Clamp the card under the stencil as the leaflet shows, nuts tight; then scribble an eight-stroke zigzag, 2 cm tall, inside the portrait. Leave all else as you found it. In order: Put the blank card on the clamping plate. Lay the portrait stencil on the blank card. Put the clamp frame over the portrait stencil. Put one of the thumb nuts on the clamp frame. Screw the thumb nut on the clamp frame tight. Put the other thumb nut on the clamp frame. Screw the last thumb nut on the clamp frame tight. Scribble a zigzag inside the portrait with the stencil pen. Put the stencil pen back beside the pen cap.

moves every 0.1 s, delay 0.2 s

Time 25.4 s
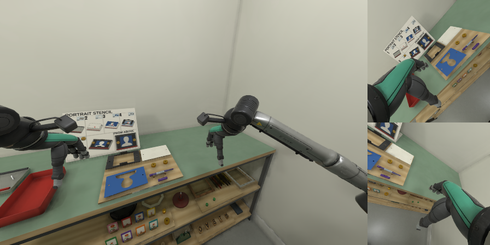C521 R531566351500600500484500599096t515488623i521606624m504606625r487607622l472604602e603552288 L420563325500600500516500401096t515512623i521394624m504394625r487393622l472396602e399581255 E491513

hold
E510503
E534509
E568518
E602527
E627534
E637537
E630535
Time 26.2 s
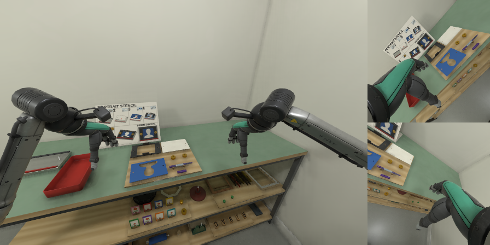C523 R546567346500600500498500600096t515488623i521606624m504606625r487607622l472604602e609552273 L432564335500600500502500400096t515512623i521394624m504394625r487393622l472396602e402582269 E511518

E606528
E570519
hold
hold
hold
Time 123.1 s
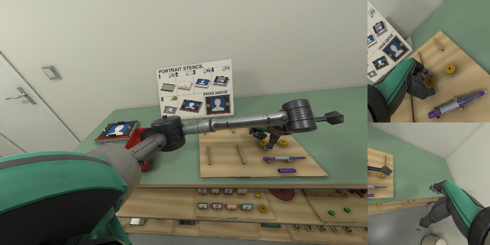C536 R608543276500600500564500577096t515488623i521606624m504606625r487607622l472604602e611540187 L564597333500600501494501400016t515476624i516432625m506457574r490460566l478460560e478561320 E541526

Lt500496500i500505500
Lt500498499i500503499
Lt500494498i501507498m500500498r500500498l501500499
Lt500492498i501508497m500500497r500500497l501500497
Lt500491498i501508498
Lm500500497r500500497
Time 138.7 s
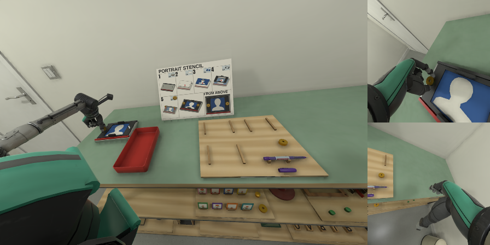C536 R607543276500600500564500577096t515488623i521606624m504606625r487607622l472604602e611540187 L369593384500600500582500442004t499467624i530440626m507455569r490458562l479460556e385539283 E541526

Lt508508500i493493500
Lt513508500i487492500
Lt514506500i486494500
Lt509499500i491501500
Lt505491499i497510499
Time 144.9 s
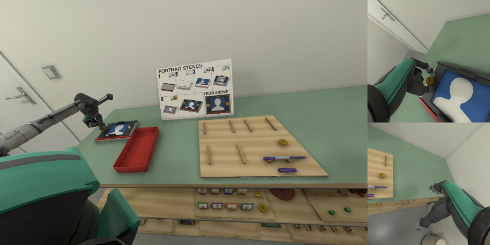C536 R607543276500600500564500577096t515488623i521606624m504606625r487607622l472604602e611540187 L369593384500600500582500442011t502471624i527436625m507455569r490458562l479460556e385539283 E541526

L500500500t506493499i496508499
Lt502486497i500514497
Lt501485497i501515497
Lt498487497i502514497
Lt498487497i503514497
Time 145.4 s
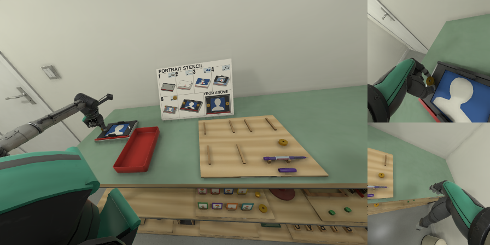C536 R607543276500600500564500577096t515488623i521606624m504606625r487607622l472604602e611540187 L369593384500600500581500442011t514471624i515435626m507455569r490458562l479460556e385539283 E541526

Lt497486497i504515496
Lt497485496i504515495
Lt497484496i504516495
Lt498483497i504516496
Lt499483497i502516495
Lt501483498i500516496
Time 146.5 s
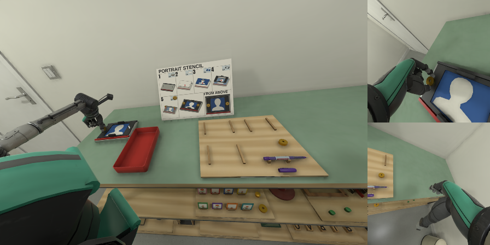C536 R607543276500600500564500577096t515488623i521606624m504606625r487607622l472604602e611540187 L369593384500600500582500442004t499466624i530440626m507455569r490458562l479460556e385539283 E541526

Lt510508500i490492500
Lt515507500i486493500
Lt513504499i488497499
Lt508496499i494505499
Lt503488498i498512498
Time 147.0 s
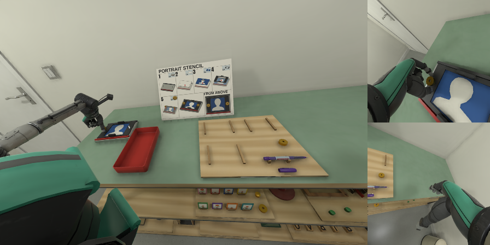C536 R607543276500600500564500577096t515488623i521606624m504606625r487607622l472604602e611540187 L369593384500600500582500442017t512475624i518432626m507455569r490458562l479460556e385539283 E541526

Lt502485497i501516497
Lt498486497i502515496
hold
Lt498486497i504515496
Lt497485497
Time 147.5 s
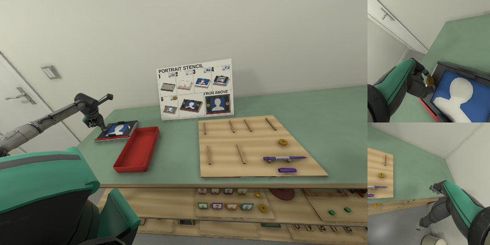C536 R607543276500600500564500577096t515488623i521606624m504606625r487607622l472604602e611540187 L369593384500600500581500442011t514471624i516435626m507455569r490458562l479460556e385539283 E541526

Lt497484497i505515496
Lt498484497i504516495
Lt499483497i503517495
Lt500483497i500517495
hold
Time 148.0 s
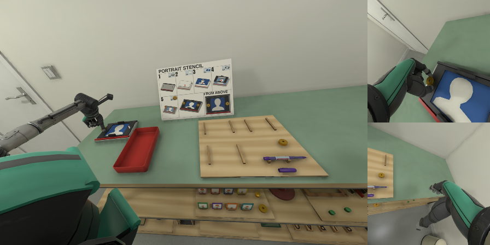C536 R607543276500600500564500577096t515488623i521606624m504606625r487607622l472604602e611540187 L369593384500600500582500442007t506469624i525438626m507455569r490458562l479460556e385539283 E541526

Lt497498500i502502500
Lt496502500i504500500
Li504498500
Lt501505500i500496499
Lt507508500i493493500
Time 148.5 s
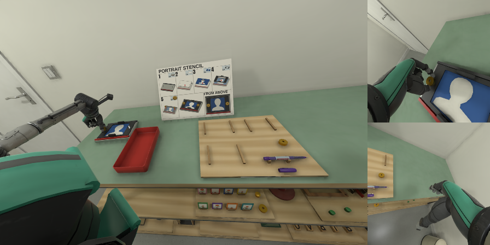C536 R607543276500600500564500577096t515488623i521606624m504606625r487607622l472604602e611540187 L369593384500600500582500442005t499467624i531440626m507455569r490458562l479460556e385539283 E541526

Lt513508500i487493500
Lt514506500i486495500
Lt510499499i491501499
Lt505491498i497509498
Lt502485497i501515497
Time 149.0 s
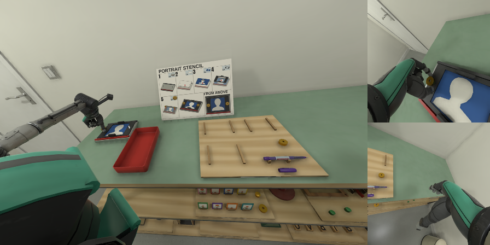C536 R607543276500600500564500577096t515488623i521606624m504606625r487607622l472604602e611540187 L369593384500600500582500442017t514475624i516432625m507455569r490458562l479460556e385539283 E541526

Lt498486497i502515497
hold
Lt498486497i503514496
Lt498486497i504515496
Lt497485497
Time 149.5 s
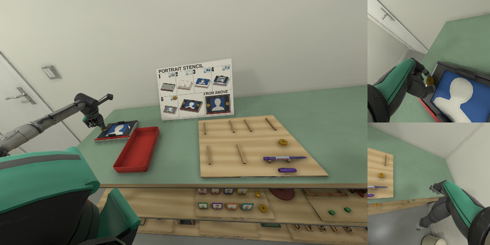C536 R607543276500600500564500577096t515488623i521606624m504606625r487607622l472604602e611540187 L369593384500600500581500442011t513471624i516435626m507455569r490458562l479460556e385539283 E541526

Lt497484497i504516496
Lt498483497i503516495
Lt499483497i502517495
Lt502483497
Lt497497500i503504500
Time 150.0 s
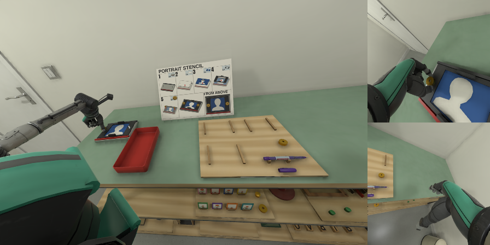C536 R607543276500600500564500577096t515488623i521606624m504606625r487607622l472604602e611540187 L369593384500600500582500442007t505469624i525438626m507455569r490458562l479460556e385539283 E541526

Lt496500500i503501500
Lt495502500i504499500
Lt498503500i501497499
Lt505507500i496494499
Lt512508500i489492500
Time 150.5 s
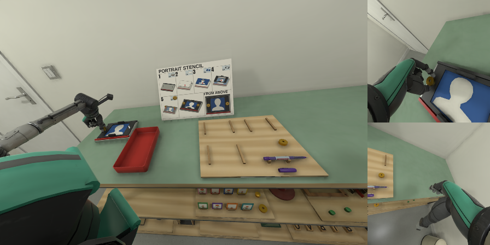C536 R607543276500600500564500577096t515488623i521606624m504606625r487607622l472604602e611540187 L369593384500600500582500442005t498467624i531440626m507455569r490458562l479460556e385539283 E541526

Lt515507500i486494500
Lt511502500i489498500
Lt507495499i495506499
Lt503487497i499513497
Lt502485497i501516497
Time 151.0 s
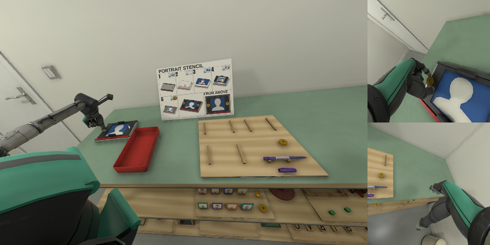C536 R607543276500600500564500577096t515488623i521606624m504606625r487607622l472604602e611540187 L369593384500600500582500442016t513475624i516432625m507455569r490458562l479460556e385539283 E541526

Lt498486497i502515497
Li503514497
Lt497486497i504515496
Lt498485496i505515495
Lt497484496
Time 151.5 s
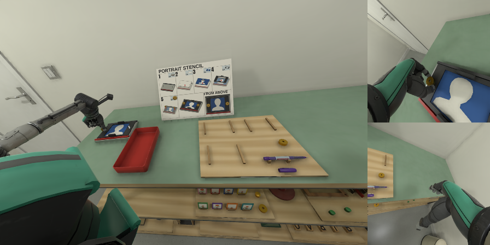C536 R607543276500600500564500577096t515488623i521606624m504606625r487607622l472604602e611540187 L369593384500600500582500442011t512471624i517436626m507455569r490458562l479460556e385539283 E541526

Lt498483497i504516495
Lt499483497i502516495
Lt501483498i501516496
Lt503484497i498516495
Lt497499500i503502500
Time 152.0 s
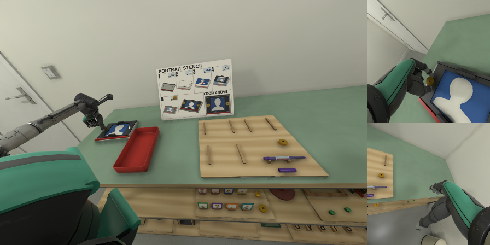C536 R607543276500600500564500577096t515488623i521606624m504606625r487607622l472604602e611540187 L369593384500600500582500442005t503467624i527439626m507455569r490458562l479460556e385539283 E541526

Lt495502500i504499500
Lt496503500i503498500
Lt501505500i498495500
Lt509507500i491493500
Lt515508500i487493500
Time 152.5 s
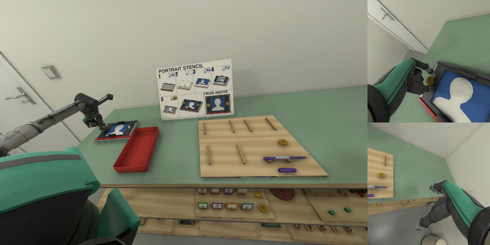C536 R607543276500600500564500577096t515488623i521606624m504606625r487607622l472604602e611540187 L369593384500600500582500442008t499470624i529437626m507455569r490458562l479460556e385539283 E541526

Lt514505500i488496500
Lt509498499i493503499
Lt504490498i498510498
Lt502485497i501515497
Lt498486497i501515496
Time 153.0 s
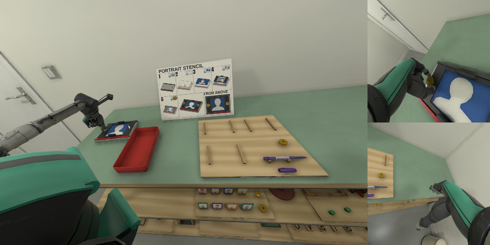C536 R607543276500600500564500577096t515488623i521606624m504606625r487607622l472604602e611540187 L369593384500600500582500442012t515472624i516435625m507455569r490458562l479460556e385539283 E541526

Li502514496
Lt498486497i503514496
Lt498486497i504515496
Lt497485497i504515496
Lt498484496i504516495
Lt498483497i503517495
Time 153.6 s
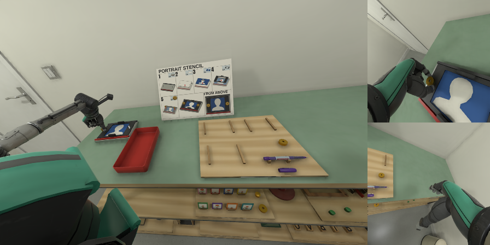C536 R607543276500600500564500577096t515488623i521606624m504606625r487607622l472604602e611540187 L369593384500600500582500442010t509471624i520436626m507455569r490458562l479460556e385539283 E541526

Lt500483497
Lt502483497i499516495
Lt497497500i503503500
Lt495500500i504501500
Lt495502500i504499500
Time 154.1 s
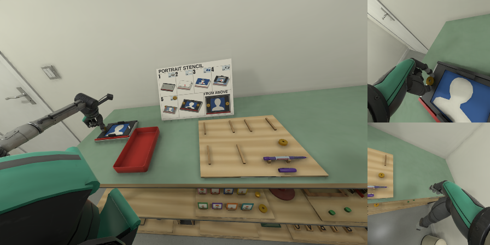C536 R607543276500600500564500577096t515488623i521606624m504606625r487607622l472604602e611540187 L369593384500600500582500442004t501466624i529440626m507455569r490458562l479460556e385539283 E541526

Lt499504500i500497500
Lt506507500i494493500
Lt513508500i488492500
L500500500t515507500i486494500
Lt511501499i491500499
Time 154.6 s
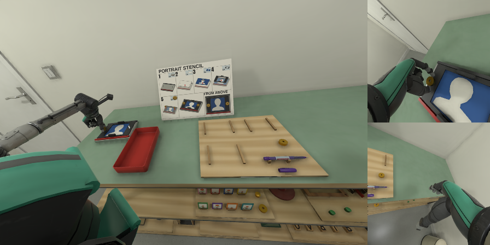C536 R607543276500600500564500577096t515488623i521606624m504606625r487607622l472604602e611540187 L369593384500600500582500442015t507474624i522433626m507455569r490458562l479460556e385539283 E541526

Lt506493498i496508498
Lt502486497i500514497
Lt501485497i501515497
Lt498486497
Lt498486497i503514496
Lt497486497i504515496
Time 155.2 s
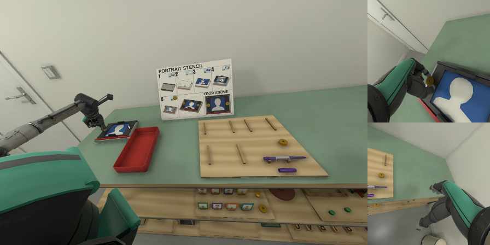C536 R607543276500600500564500577096t515488623i521606624m504606625r487607622l472604602e611540187 L369593384500600500581500442011t514471624i515436626m507455569r490458562l479460556e386539283 E541526

Lt497485497i505515496
Lt497484497i504516496
Lt498483497i503516495
Lt500483497i502516495
Lt501483497i500516495
